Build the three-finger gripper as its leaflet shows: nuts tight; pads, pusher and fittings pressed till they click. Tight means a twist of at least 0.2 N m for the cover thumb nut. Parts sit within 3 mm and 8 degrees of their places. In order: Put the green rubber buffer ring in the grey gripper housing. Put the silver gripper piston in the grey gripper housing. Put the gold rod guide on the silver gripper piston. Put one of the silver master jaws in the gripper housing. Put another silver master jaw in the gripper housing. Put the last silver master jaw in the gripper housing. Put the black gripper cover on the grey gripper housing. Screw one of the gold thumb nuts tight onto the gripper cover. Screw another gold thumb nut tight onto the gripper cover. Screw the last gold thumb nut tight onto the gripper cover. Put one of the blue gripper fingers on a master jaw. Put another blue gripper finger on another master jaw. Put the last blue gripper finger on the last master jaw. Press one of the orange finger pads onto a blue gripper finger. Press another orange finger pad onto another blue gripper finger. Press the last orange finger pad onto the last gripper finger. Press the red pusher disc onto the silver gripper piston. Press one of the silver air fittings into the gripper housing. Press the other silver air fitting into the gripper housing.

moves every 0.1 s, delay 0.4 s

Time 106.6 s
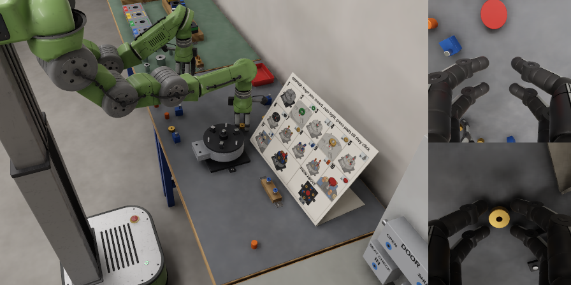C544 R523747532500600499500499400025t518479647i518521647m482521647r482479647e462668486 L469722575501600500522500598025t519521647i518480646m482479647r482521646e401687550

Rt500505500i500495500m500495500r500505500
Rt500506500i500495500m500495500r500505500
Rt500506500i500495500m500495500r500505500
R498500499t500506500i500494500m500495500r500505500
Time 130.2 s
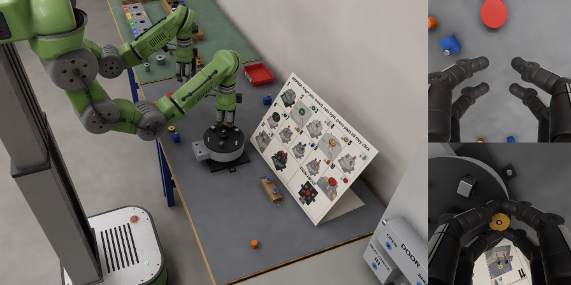C544 R508727510501600500528500596000t519497646i518507645m482507646r482499645e446689471 L469722575500600500522500598025t519521647i518480646m482479647r482521646e401687550

R497499500500558500500
R497500500501556500500m500478489
R498500500501547500500
R498500500500534500500
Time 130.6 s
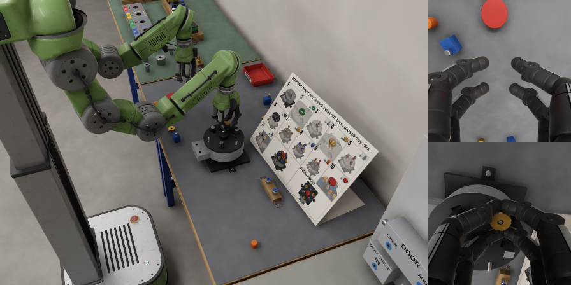C544 R508727510501600499589500545000t519497646i518508645m482508647r482500644e446689471 L469722575500600500522500598025t519521647i518480646m482479647r482521646e401687550

R498500500500519500500
hold
hold
hold
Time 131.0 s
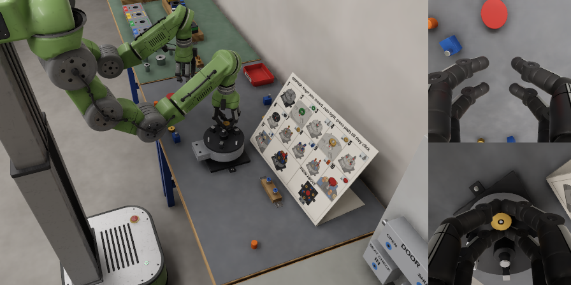C544 R507726511501600500596499471000t519497646i518508645m482509647r482500644e446690471 L469722575500600500522500598025t519521647i518480646m482479647r482521646e401687550

R498500499500492501500t500510495i500486494m500480490r500513493
R498500499500481501500t500501498i500495498m500490495r500502498
R498499499501465500500t499490500i500505500m500503498r500489501
R498499500501452500500t499487501i500508501m500507500r500485502
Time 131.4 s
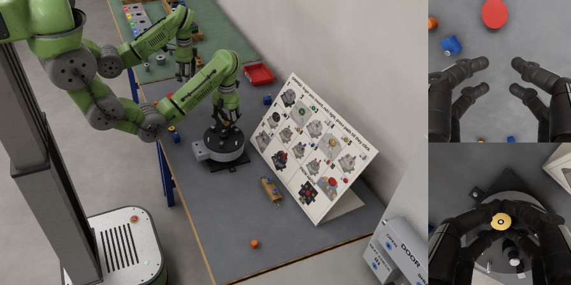C544 R507726511501600499590499456000t519497646i518508645m482509647r482500645e446691471 L469722575500600500522500598025t519521647i518480646m482479647r482521646e401687550

R498499500500446500500i500508501
R498500500500445500500t500494501m500507501
R499499500500445500500m500505501
R499500499500445500500m500503500
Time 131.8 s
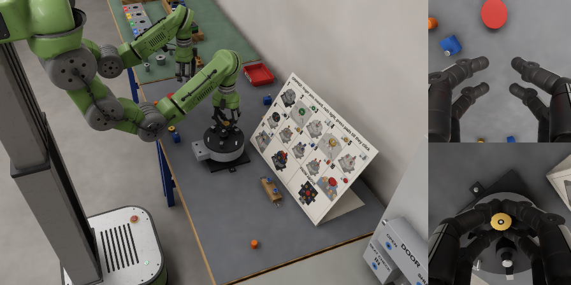C544 R507727510500600499596500472000t519496646i518508645m482509647r482498645e446690471 L469722575500600500522500598025t519521647i518480646m482479647r482521646e401687550

R500500499500445500500r500499500
R499500499500445500500
R500500498500445500500m500499500
R500500499500445500500
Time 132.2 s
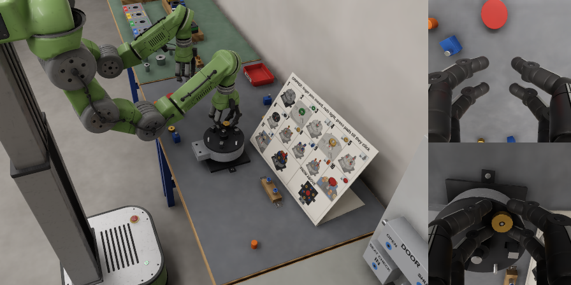C544 R507727511500600500583500556016t518484647i518516646m482516647r482484647e446688471 L469721575501600500522500598025t519521647i518480646m482479647r482521646e401687550

R499500499500445500500
R499500500500445500500
R499500500500445500500
R499500500500445500500
